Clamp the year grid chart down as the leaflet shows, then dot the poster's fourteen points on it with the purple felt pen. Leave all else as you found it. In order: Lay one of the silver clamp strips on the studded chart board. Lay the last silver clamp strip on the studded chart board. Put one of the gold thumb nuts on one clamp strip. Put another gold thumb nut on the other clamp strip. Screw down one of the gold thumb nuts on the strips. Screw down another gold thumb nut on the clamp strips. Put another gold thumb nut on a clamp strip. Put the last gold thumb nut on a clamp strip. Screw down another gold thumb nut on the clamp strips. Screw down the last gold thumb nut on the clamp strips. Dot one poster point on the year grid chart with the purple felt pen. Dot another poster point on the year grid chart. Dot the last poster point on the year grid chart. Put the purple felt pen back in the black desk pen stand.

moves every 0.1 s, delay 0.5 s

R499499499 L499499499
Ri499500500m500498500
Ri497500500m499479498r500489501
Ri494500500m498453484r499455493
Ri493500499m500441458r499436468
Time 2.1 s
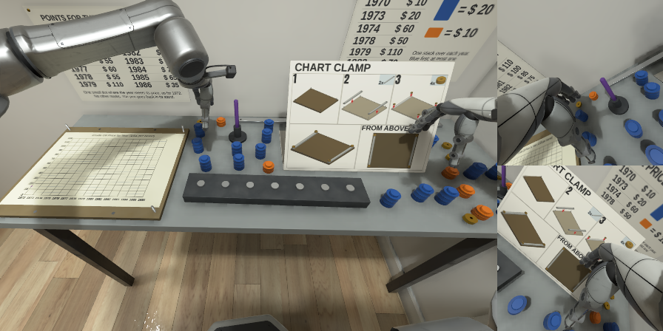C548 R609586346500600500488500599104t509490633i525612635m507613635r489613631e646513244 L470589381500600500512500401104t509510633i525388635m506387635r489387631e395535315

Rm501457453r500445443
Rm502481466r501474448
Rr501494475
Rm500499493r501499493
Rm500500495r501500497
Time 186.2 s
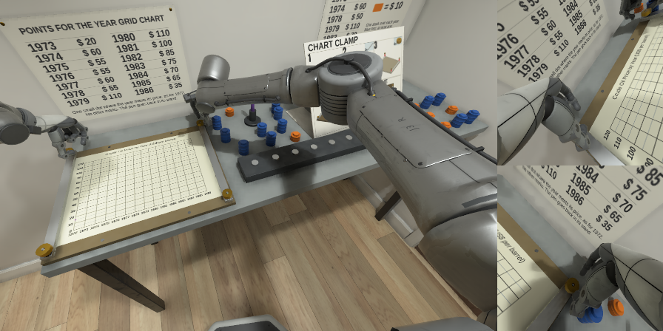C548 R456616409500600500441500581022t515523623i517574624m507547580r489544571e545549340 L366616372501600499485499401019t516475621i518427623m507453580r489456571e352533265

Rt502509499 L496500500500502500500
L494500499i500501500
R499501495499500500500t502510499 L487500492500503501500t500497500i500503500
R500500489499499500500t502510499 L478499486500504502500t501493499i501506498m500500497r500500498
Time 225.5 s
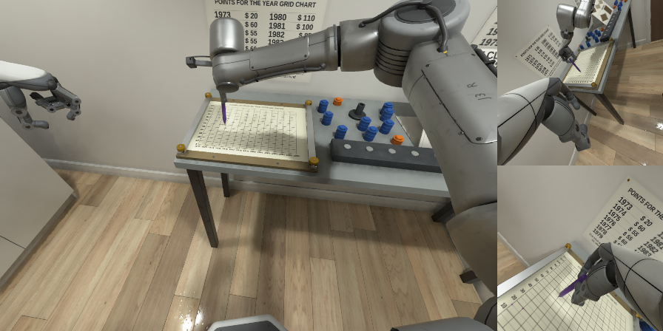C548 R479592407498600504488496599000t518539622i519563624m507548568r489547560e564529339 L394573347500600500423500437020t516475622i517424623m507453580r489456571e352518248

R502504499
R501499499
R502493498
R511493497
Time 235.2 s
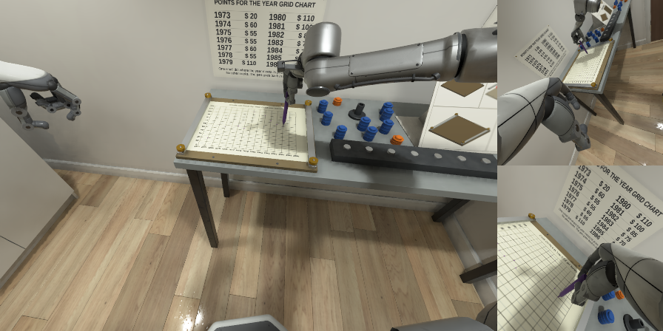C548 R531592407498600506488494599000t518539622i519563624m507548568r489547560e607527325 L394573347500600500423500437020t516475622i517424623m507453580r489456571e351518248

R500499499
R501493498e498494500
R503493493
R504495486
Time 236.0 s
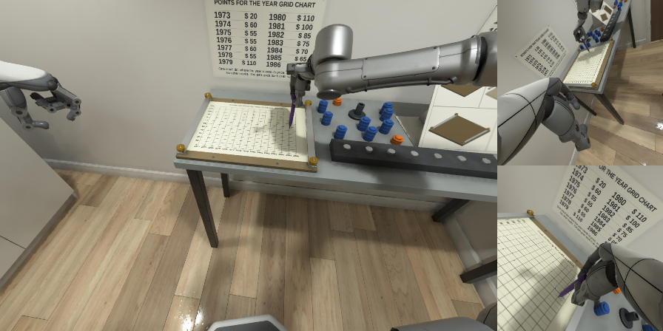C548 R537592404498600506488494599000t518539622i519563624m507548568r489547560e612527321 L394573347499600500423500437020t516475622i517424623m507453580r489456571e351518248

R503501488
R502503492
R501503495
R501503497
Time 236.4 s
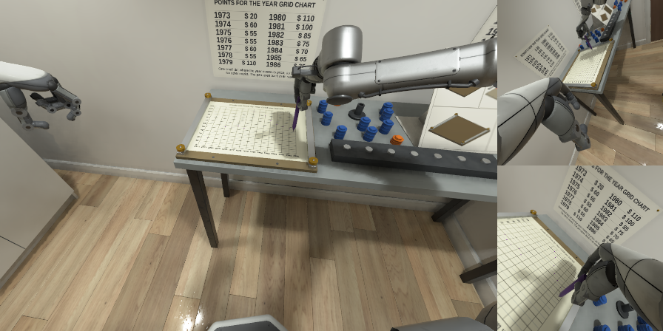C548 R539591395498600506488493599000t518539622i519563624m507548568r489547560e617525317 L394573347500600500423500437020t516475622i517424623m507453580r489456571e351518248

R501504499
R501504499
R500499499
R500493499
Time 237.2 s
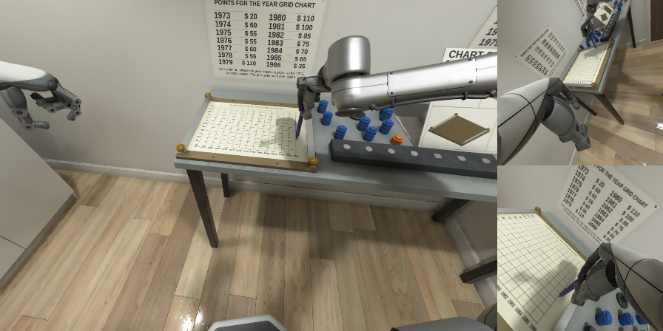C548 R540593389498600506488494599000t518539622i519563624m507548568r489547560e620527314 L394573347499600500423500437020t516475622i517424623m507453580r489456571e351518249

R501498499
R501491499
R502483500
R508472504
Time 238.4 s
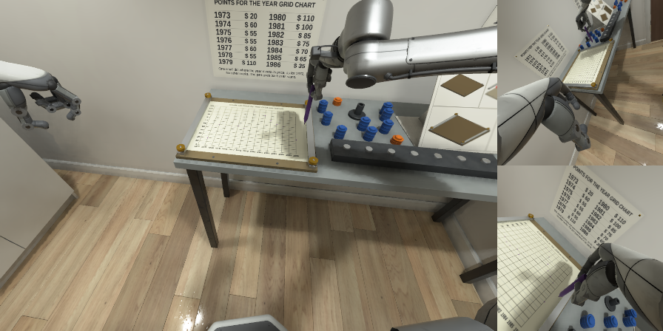C548 R547579393498600506488494599000t518539622i519563624m507548568r489547560e623519310 L394573347500600500423500437020t516475622i517424623m507453580r489456571e352518249

R545497528t504511496
R546498528500500499500t504511496e491503512
R546498528499500499500t504511496
R544497528t504511496
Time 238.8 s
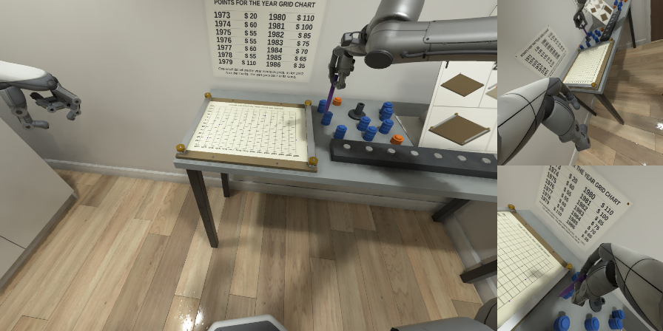C548 R566578406498600503487496599000t518539622i519563624m507548568r489547560e625519307 L394573347499600500423500437020t516475622i517424623m507453580r489456571e351518249

R540498526500501499500t504511496
R531498519t504511496
R520498511500500499500t504511496
R509498505t504511496
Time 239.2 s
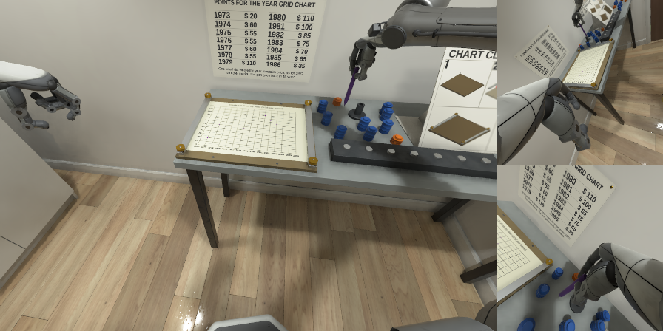C548 R586578418498600502487498599000t518539622i519563624m507548568r489547560e623521309 L394573347499600500423500437020t516475622i517424623m507453580r489456571e351518248

Rt504511496
Rt504511496
Rt504511496
Rt504511496
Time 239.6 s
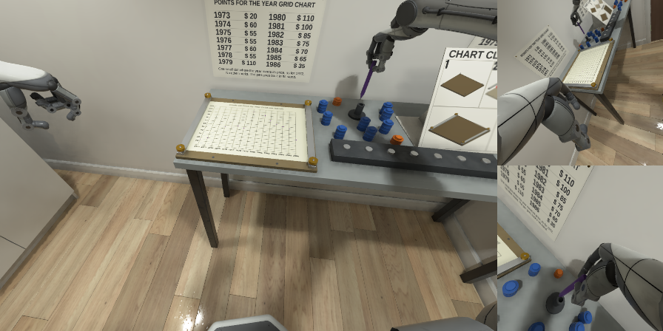C548 R603577429499600500487500599000t518539622i519563624m507548568r489547560e618525315 L394573347499600500423500437020t516475622i517424623m507453580r489456571e351518248

Rt504511496
Rt504511496
Rt504511496
Rt504511496
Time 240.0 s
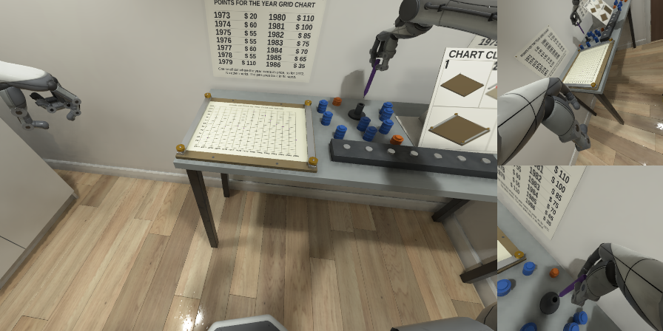C548 R605577431499600500487500599000t518539622i519563624m507548568r489547560e617526317 L394573347499600500423500437020t516475622i517424623m507453580r489456571e351518248

Rt504511496
Rt504511496
Rt504511496
Rt504511496
Rt504511496
Rt504511496
Rt504511496
Rt504511496
Rt504511496
Rt504511496
Rt504511496
R500501497501500500500t504511496
R501506494502500501500t504511496
R502511493503500502500t504511496
R502513494503500502500t504511496
R501515496t504511496
R501515498t504511496
R500515499t504511496e498506502
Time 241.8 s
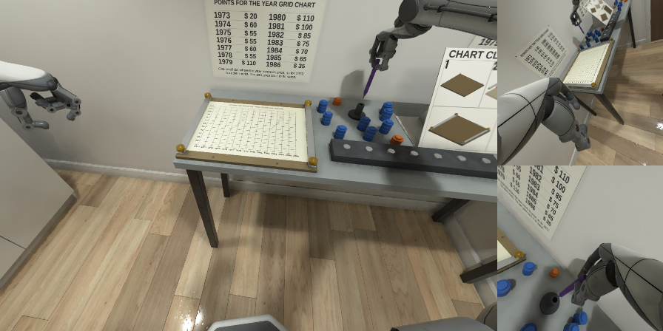C548 R605577430499600501487499599000t518540622i519563624m507548568r489547560e617526317 L394573347499600500423500437020t516475622i517424623m507453580r489456571e351518248

R500516499t504511496e497505503
R500515498t504511497
R500514498t504511497
R500509498t504511496
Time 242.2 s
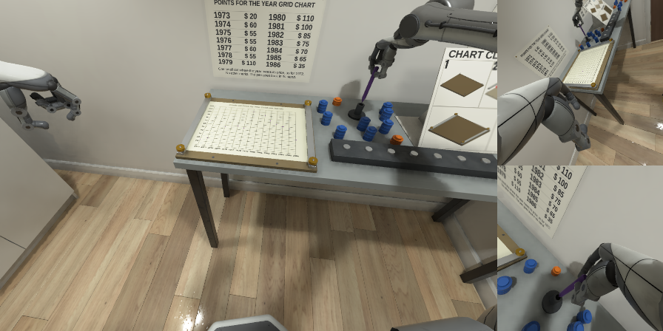C548 R605583429497600504487495599000t518539622i519563624m507548568r489547560e621528314 L394573347499600500423500437020t516475622i517424623m507453580r489456571e351518248

R500503499t504511496
Rt504510496
Rt504510496
Rt504510496
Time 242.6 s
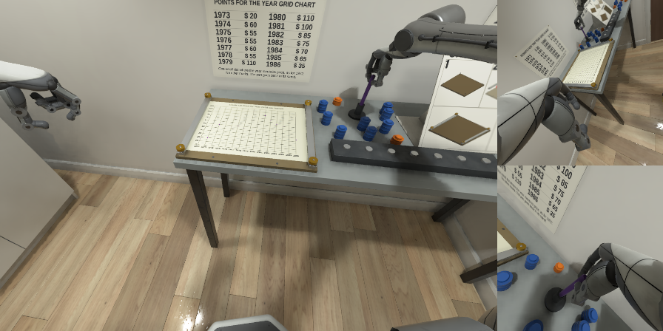C548 R605590429497600504487496599000t518540622i519563624m507548568r489547560e621530314 L394573347499600500423500437020t516475622i517424623m507453580r489456571e351518248

Rt502505498i501494497
Rt500500501i500499500
Rt500499500i500501500
hold
Rt500500499i500501499
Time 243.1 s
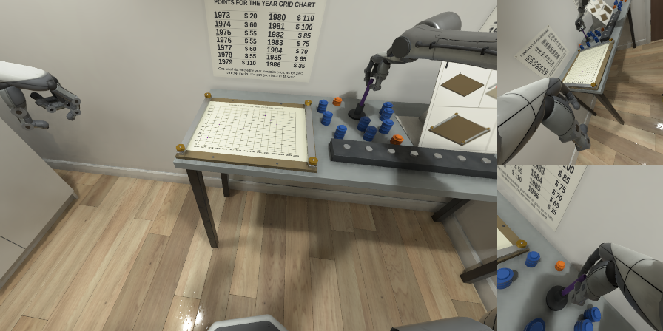C548 R606593429497600504487495599000t518540622i519563624m507548568r489547560e621531314 L394573347499600500423500437020t516475622i517424623m507453580r489456571e351518248

Rt500499500
Rt499495500i499505500m500500501
Rt499490500i499509500m500499506r500498505
Rt499490500
Rt499494500m500500506r500499506
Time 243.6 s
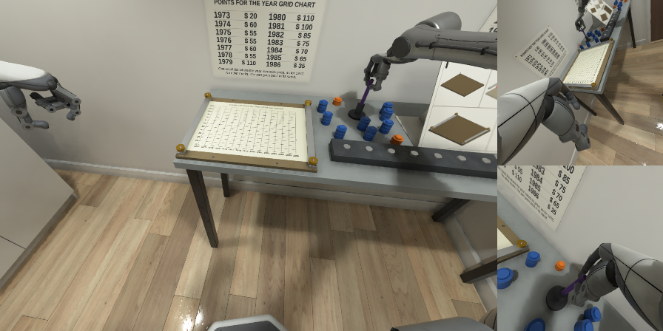C548 R606593429497600504487495599002t518538622i519565624m507548568r489547560e621531314 L394573347499600500423500437020t516475622i517424623m507453580r489456571e351518248

Rm500500506r500499506
Rm500500506r500499505
R500496499r500499504
R500490499
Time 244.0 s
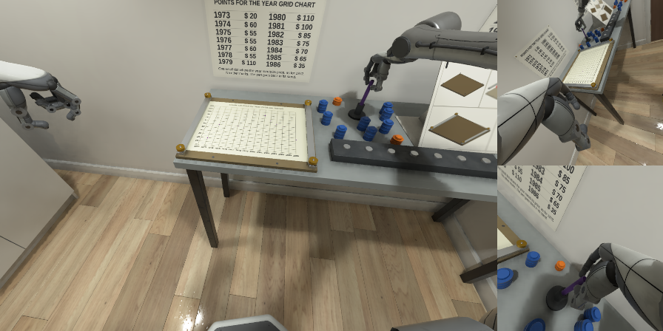C548 R606593429497600504487495599012t517532622i518571624m507547571r489546563e621531314 L394573347499600500423500437020t516475622i517424623m507453580r489456571e351518248

R500478498
R499465497
R496461489
R490466476e511480482
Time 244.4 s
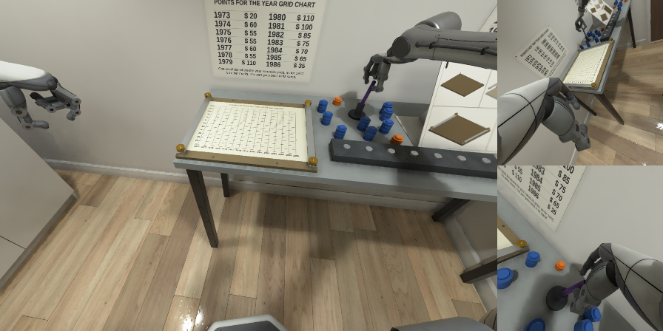C548 R606593429497600504487496599017t516528622i518574624m507547579r489544570e621531314 L394573347499600500423500437020t516475622i517424623m507453580r489456571e351518248

R486473465e517480474
R484477459e519483470
R483481457
R482482457
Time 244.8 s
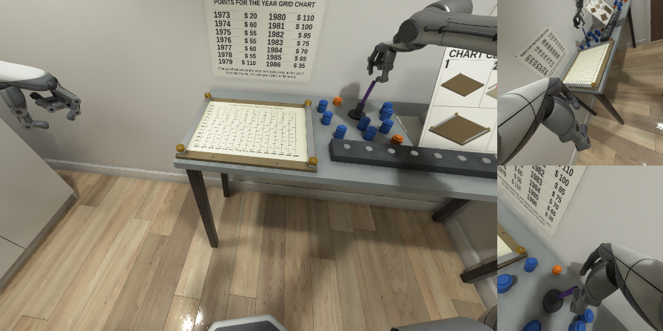C548 R605582428497600504487495599017t516528622i518574624m507547580r489544571e622528313 L394573347499600500423500437020t516475622i517424623m507453580r489456571e351518248

R483483457
R484483459
R486486466
R490490476499500501500
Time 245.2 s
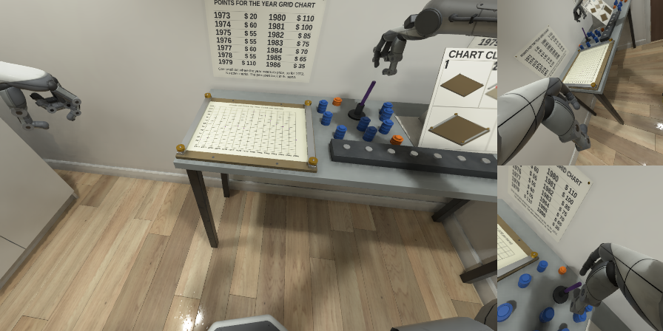C548 R600571414498600505487494599017t516528622i518574624m507547580r489544571e629520302 L394573347499600500423500437020t516475622i517424623m507453580r489456571e351518249

R495495486
R498498494
hold
hold
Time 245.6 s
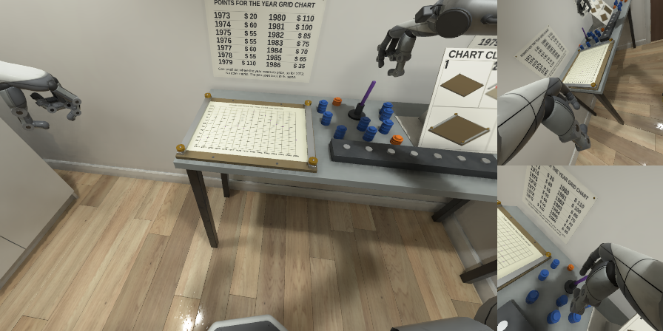C548 R593564397498600505487494599017t516528622i518574624m507547580r489544571e636516290 L394573347500600500423500437020t516475622i517424623m507453580r489456571e351518249

hold
hold
hold
R500499499
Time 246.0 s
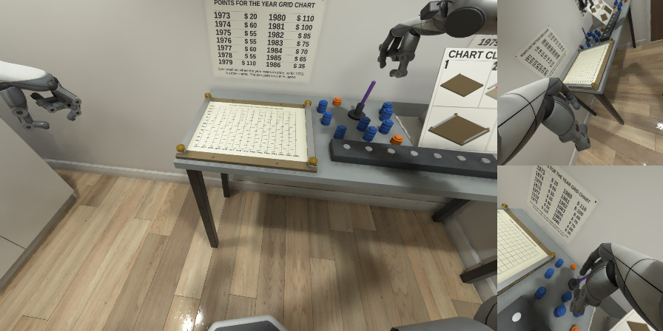C548 R591563392497600505488495599017t516528622i518574624m507547580r489544571e638516285 L394573348499600500423500437020t516475622i517424623m507453580r489456571e351518249

hold
hold
hold
hold
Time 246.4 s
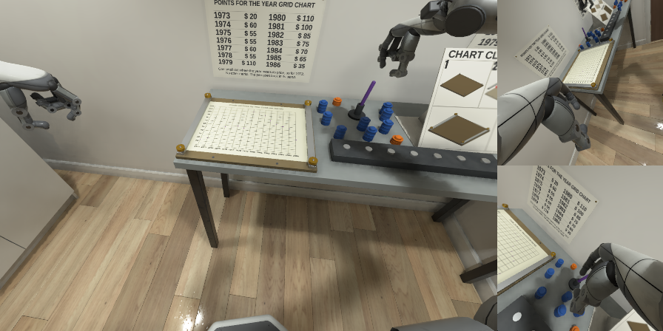C548 R591563392497600504487495599017t516528622i518574624m507547580r489544571e638516285 L394573347499600500423500437020t516475622i517424623m507453580r489456571e351518249

hold
hold
hold
hold
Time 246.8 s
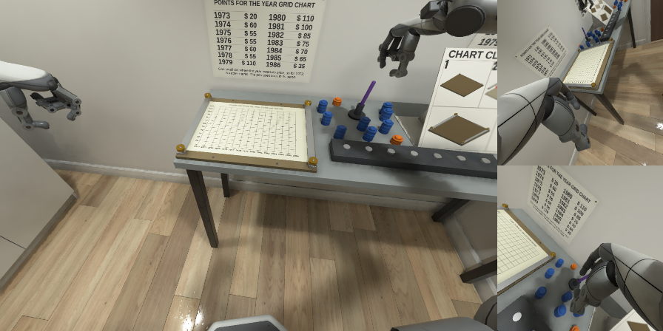C548 R591562392497600504487495599017t516528622i518574624m507547580r489544571e638516285 L394573347499600500423500437020t516475622i517424623m507453580r489456571e351518249

done
